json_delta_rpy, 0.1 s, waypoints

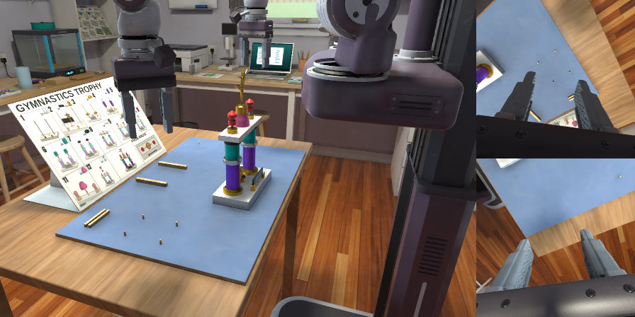R 355 -268 315, 0 1 -100, 97 -25 -1, 64. L 381 292 275, 0 0 -100, 71 70 0, 53. Base. Camera 41 790 471, 30 -86 -40, -94 -33 0

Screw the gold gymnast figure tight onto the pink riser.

{"right": {"position": {"x": 2.9, "y": -9.8, "z": 1.0}, "rotation": {"roll": -0.6, "pitch": -0.2, "yaw": 0.9}}, "left": {"position": {"x": -0.2, "y": 0.7, "z": 0.6}, "rotation": {"roll": 0.1, "pitch": 0.0, "yaw": 0.0}}, "base": {"forward": 0.1, "left": 0.0, "turn_left": 0.0}}
